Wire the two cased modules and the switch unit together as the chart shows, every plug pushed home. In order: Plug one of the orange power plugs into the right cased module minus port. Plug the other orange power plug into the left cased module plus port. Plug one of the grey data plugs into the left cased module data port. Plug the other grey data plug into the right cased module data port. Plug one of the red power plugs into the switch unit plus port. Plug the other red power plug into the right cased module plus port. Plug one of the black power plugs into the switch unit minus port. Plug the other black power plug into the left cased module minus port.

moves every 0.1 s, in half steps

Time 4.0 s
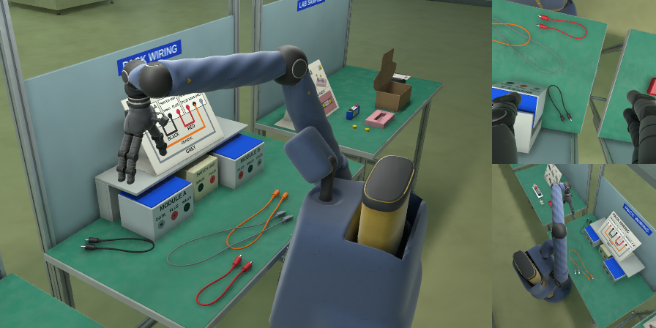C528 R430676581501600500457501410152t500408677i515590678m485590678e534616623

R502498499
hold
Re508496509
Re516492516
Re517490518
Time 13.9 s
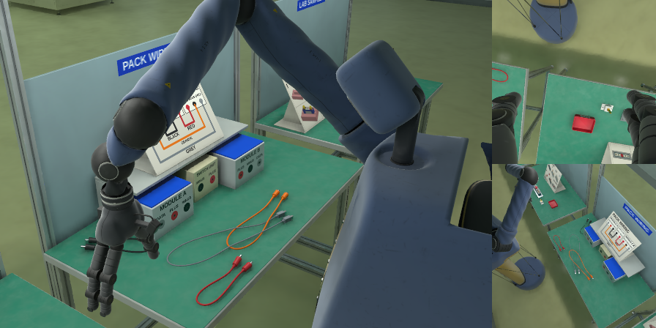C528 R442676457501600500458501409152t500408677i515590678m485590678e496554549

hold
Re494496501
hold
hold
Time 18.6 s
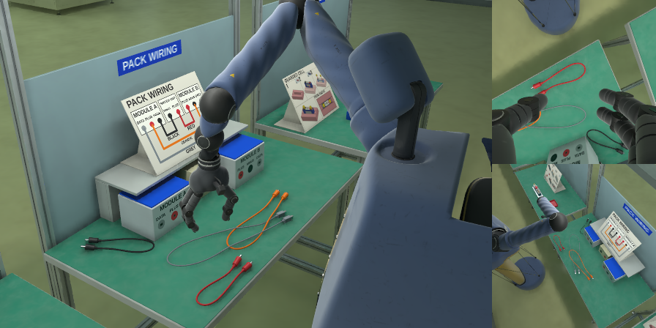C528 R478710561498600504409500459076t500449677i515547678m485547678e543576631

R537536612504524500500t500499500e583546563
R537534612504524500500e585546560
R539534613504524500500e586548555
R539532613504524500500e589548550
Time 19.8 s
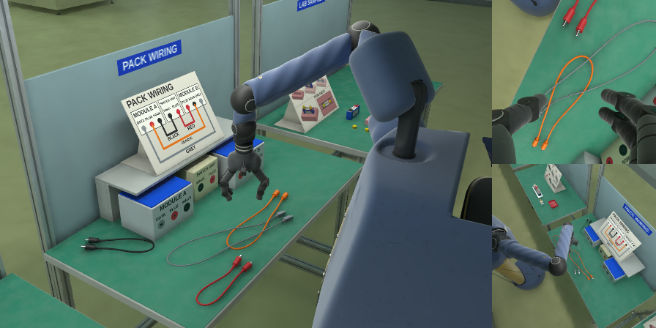C528 R502733634502600508400501510080t500448677i515550678m485550678e597608658

R539534620504524500500e564560514
R538530617504524500500e553540509
R540532614506522499500e544536506
R540534614506522499500e537536504
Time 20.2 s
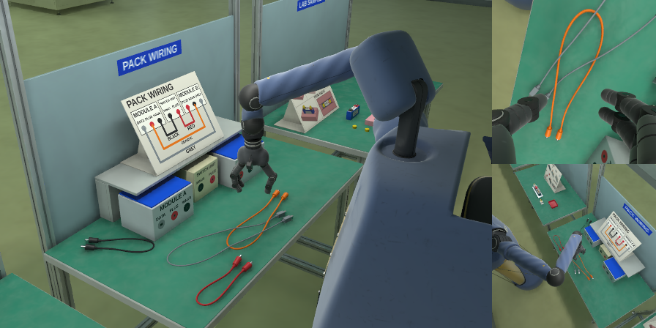C528 R511741659504600509404501526080t500448677i515550678m485550678e609618660

R539536616506524499500e531534503
R537538616504524500500e520528503
R538542615504520500500e511526502
R536544614504516500500e502522504
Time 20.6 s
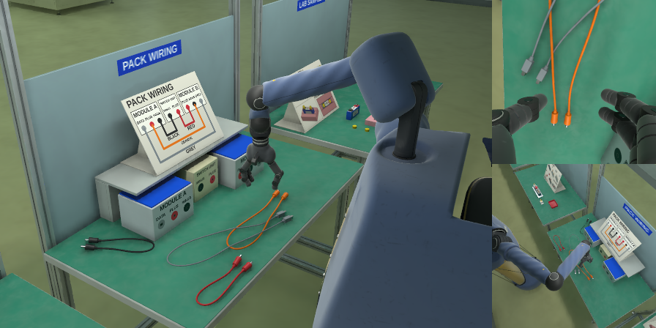C528 R519750683506599509409502542080t500448677i515550678m485550678e614624660

R534548605504512500500
R525546586e494532506
R518542563504502500500e497544505
R508522533
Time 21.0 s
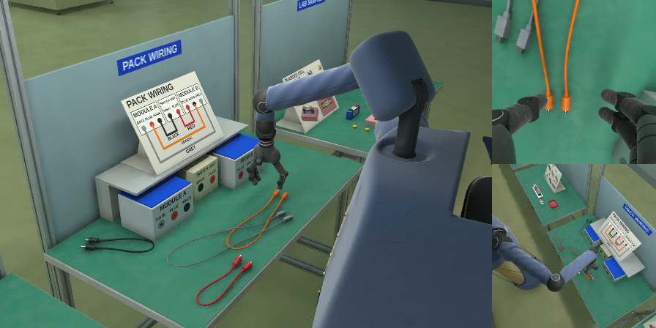C528 R525761702507599509412502547080t500448677i515550678m485550678e614630661

hold
hold
hold
hold
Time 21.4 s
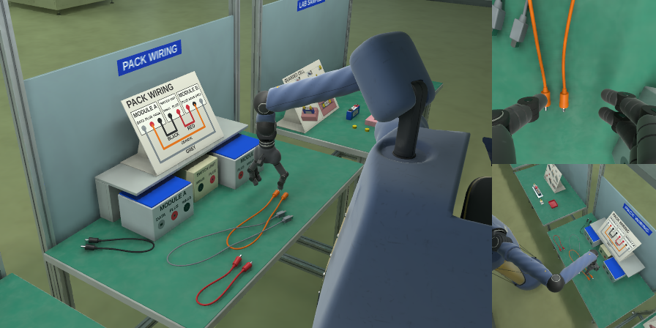C528 R525762703507599510412501547080t500448677i515550678m485550678e614631661

R500498500
R503506511501498506500e512518500
R508516529504494512500e539540498
R512530538507492516500e549550497
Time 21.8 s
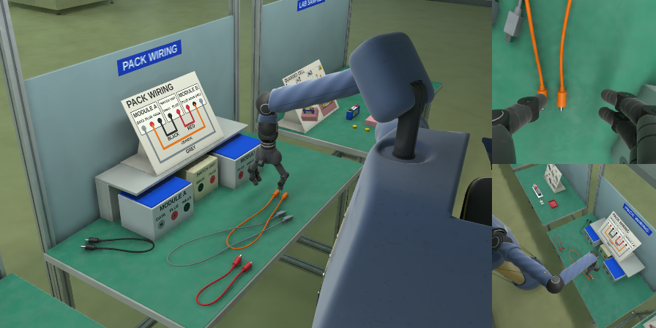C528 R526764706503599512411497545080t500448677i515550678m485550678e618635661

R507540530506492513500e532546498
R509540512504494509500e520536498
R517530492e525532497
R531514479e539526494
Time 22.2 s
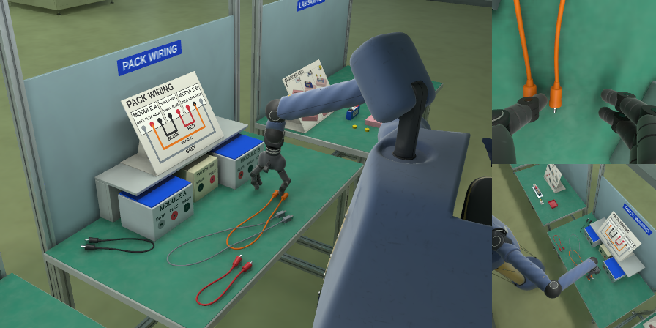C528 R528772710496599514409491541080t500448677i515550678m485550678e624643660

R542504474e547520492
R537498478
R519496488
hold
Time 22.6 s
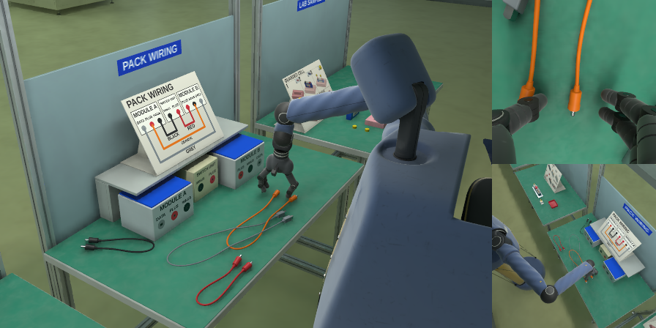C528 R535773706496599514409490541080t500448677i515550678m485550678e633645658

hold
hold
hold
hold
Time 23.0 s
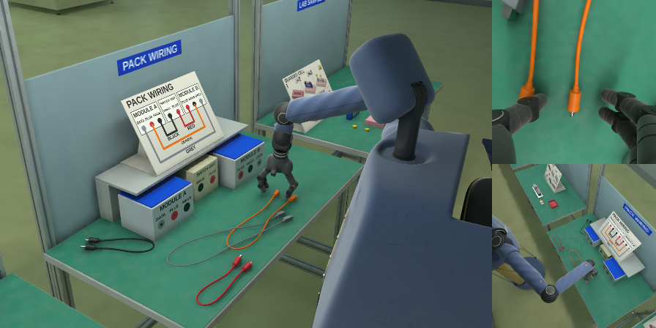C528 R534773707496599514409490541080t500448677i515550678m485550678e633645658

R504492493
R504492493
hold
hold
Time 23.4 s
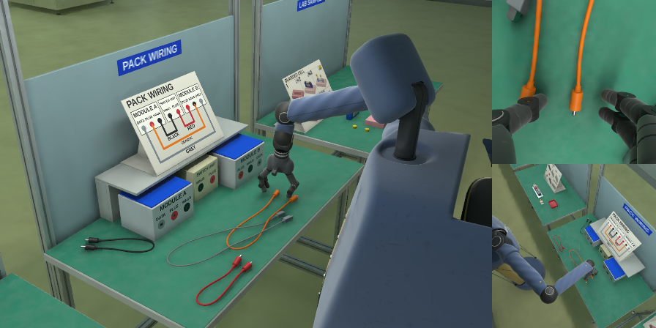C528 R535773706496599514409490541080t500448677i515550678m485550678e633645658

R497496498499496494500t500503500i500497500m500497500
R495494497498492492500t500510492i500488488m500488488
R492494498497490489500t500512487i500488487m500488487
R495498497497492489500t500512485i500487484m500487484
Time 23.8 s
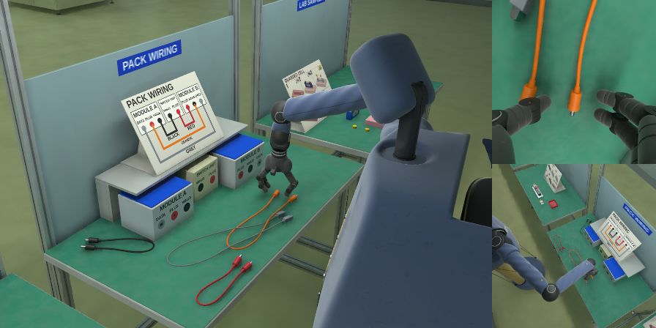C528 R534773706500599513407495537060t500457670i515539669m485539669e629645659

R494508499499492490500t500511488i500490491m500490491
R498520499500494493500i500491495m500491495
R499530497t500505497i500497498m500497498
R502534497499500497500t500503499i500497499m500497499
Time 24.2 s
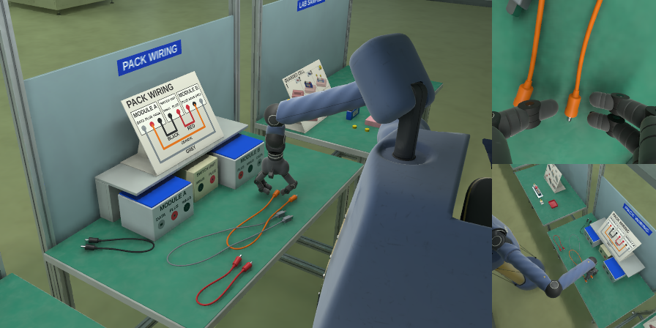C528 R533777706505599512406501533039t500468658i515529660m485529660e622645661

R501522498t500503500
Rt500496505i500495499m500495499
Rt500505497i500492498m500492497
Rt500508495i500491498m500491497
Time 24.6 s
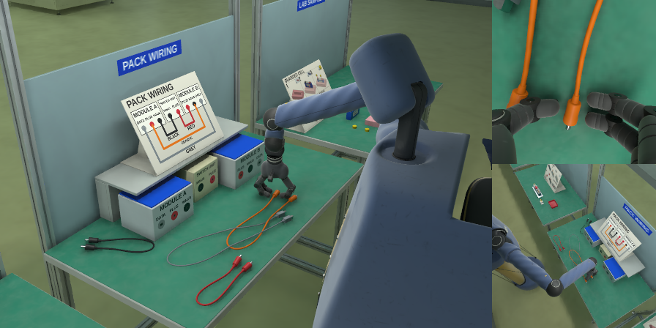C528 R533780706505599512406501533033t500469660i515525659m485525659e620645661

Rt500505499i500498501m500498501
Rt500502501i500498502m500498502
Rt500501503i500498503m500498503
Rt500503501i500497502m500496501
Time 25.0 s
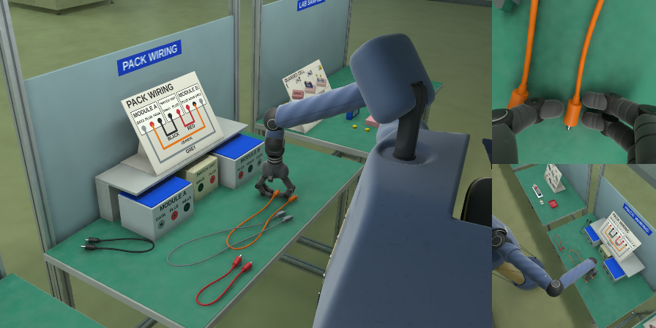C528 R533780706505599512406501533023t500475658i515520659m485521660e620645661

Rt500505500i500496501m500495500
Rt500505500i500496501m500495500
Rt500505500i500496501m500495500
Rt500499500i500496501m500499500
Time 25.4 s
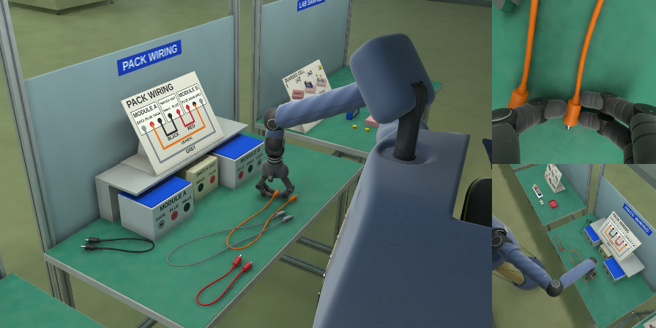C528 R533780706505599512406501533014t500479659i515516660m485516661e620645661

Rt500501499i500499500m500498499
Rt500506496i500497498m500495497
Rt500511494i500495496m500492495
Ri500494497
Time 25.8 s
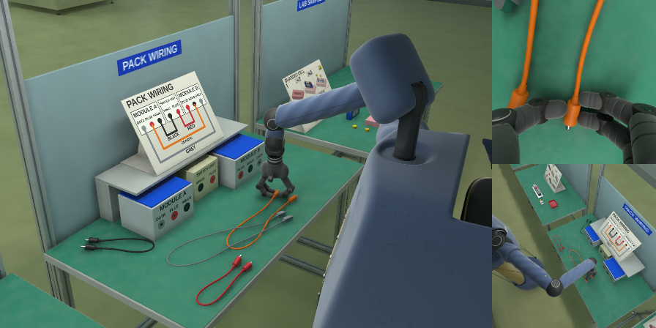C528 R533780706505599511406501533012t500480658i515514659m485515660e620645661

Rt500511495i500492497m500491496
hold
hold
Rm500490496
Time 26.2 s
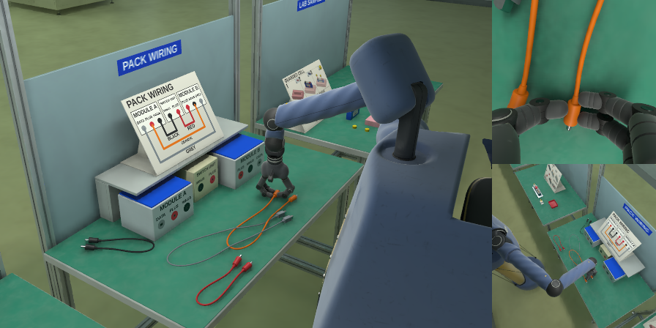C528 R533780706505599512406501533011t500481658i515514659m485515660e620645661

hold
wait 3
R499490497
R500480496t500514493i500489495m500487494
R501456494t500515492i500488494m500486493
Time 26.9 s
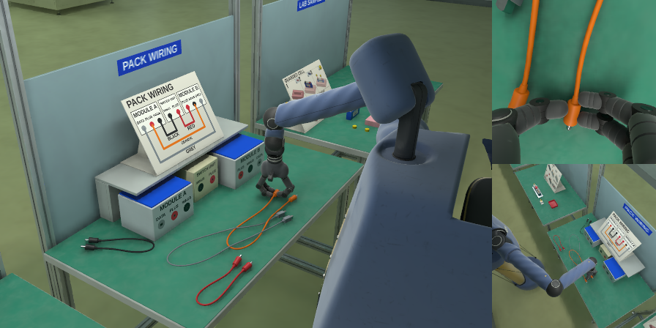C528 R533779706505599512406501533011t500481658i515514659m485515660e621645661

R503432495
R500410500500494500500i500488494
R497406505500484500500
R496428514498468499500
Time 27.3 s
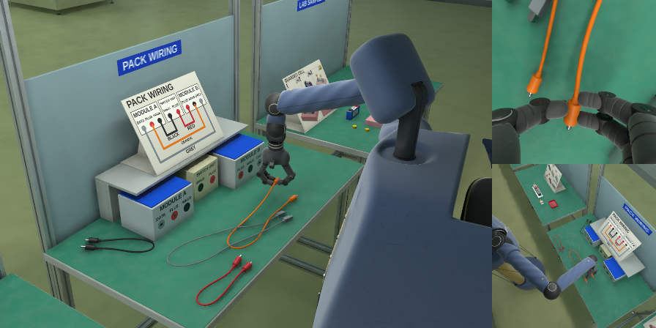C528 R533763706504599512404500528010t500481658i515514659m485515660e627643660

R498460522498452499500e498488499
R497484528499438497500
R494492529499432497500
R495496527498430499500
